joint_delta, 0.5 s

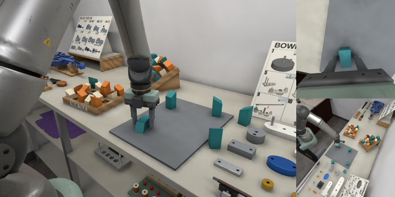R joints 61 34 15 116 -16 32 10, 343 -343 30, 0 0 -100, -70 -71 0, 54. Torso joints 544. Base. Camera -256 -128 406, 85 -34 -41, -38 -92 -4

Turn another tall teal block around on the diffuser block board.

R501499500499501501499467 B500500500
